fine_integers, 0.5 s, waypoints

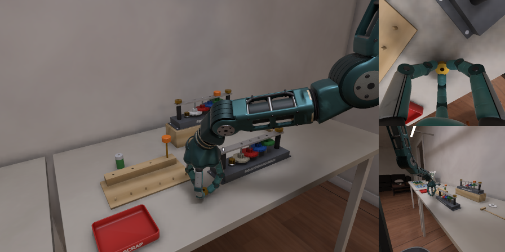R 342 276 819, 0 0 -100, -95 -31 0, 20, tips 0 -18 151, 16 9 151, -15 9 151. Base. Camera -151 546 1257, 83 -39 -40, -44 -90 -3
34202,27568,81864,25399,-18435,-43,1983,0,-1823,15138,1631,942,15136,-1522,879,15073,0,0,0

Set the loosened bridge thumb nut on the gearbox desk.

34291,27565,81678,25410,-18438,-33,450,100,127,14136,-1071,-860,13036,927,-171,13573,3,0,-3
